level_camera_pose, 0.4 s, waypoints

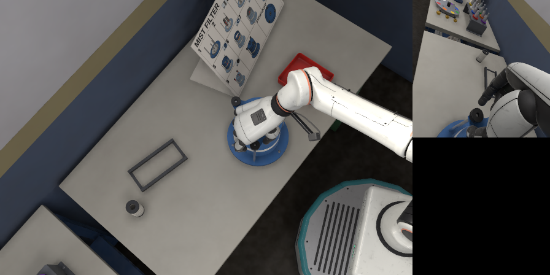R 29 1252 392, 0 100 0, -95 0 -31, 29, tips 22 32 176, 22 101 178, 9 61 105, -14 57 94, -30 55 85. Camera 2308, -9 95 31, 100 9 0
R507813348500600500405500469029t500500500i500500500m500500500r500500500l500500500

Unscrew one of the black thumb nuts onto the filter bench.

R507814348500600500405500469029r500500499l501500500
